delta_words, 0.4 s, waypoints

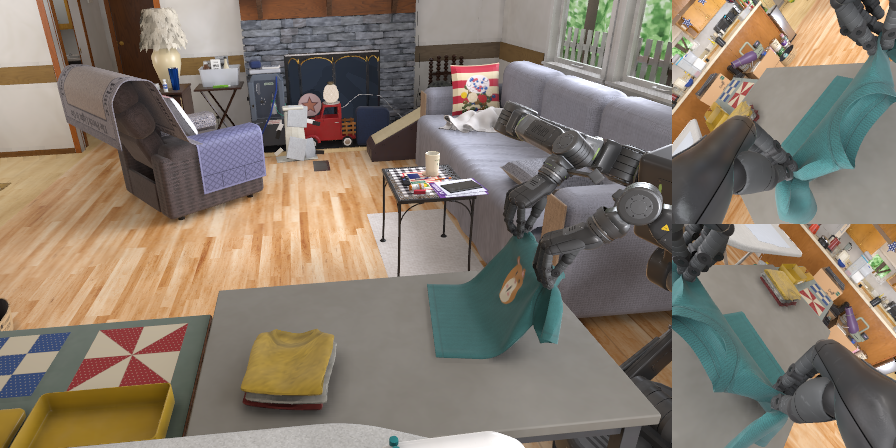R 422 559 1111, -11 99 1, -93 -10 -34, 0, tips 15 39 126, 21 53 126, 4 53 126, -13 47 121, -28 49 109. L 415 561 902, -11 99 0, 90 10 -41, 0, tips 13 -46 124, 22 -50 126, 3 -54 128, -12 -47 122, -28 -49 109. Base. Camera 1547, -2 42 91, 100 4 0

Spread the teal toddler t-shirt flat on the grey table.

R left 1 up 52 away 1 ccw 3 tipleft 2t505542477i498475488m501488493r500500500l500500500 L right 5 up 53 away 2 ccw 3 tipleft 2t507463479i496523488m502517491r500500500l500499500
